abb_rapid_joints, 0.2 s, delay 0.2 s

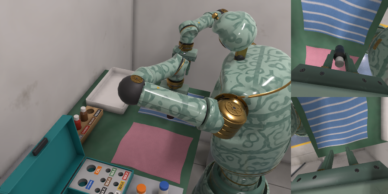R joints 121 59 -93 135 -109 107 -52, 389 -207 126, -1 8 -100, 100 7 -1, 38. L joints 122 23 -96 132 -108 96 -7, 348 58 99, 0 0 -100, -100 -9 0, 32. Torso joints 192. Base. Camera 93 1003 869, 30 -75 -60, -91 -40 5
T_ROB_R: MoveAbsJ [121.0,59.1,-92.8,135.0,-108.8,106.5,-51.8], vmax, fine, tool0;
T_ROB_R: g_MoveTo 37.8;
T_ROB_L: MoveAbsJ [122.0,23.4,-96.3,132.0,-107.7,96.4,-7.1], vmax, fine, tool0;
T_ROB_L: g_MoveTo 32.2;
Set_torso [192.4];
Set_base [0.0,0.0,0.0];

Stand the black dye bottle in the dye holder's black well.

T_ROB_R: MoveAbsJ [121.0,59.2,-92.8,135.0,-108.8,106.5,-51.8], vmax, fine, tool0;
T_ROB_L: MoveAbsJ [124.5,28.7,-100.5,118.5,-105.7,97.8,-27.4], vmax, fine, tool0;
T_ROB_L: g_MoveTo 22.2;
Set_base [0.1,0.0,0.0];
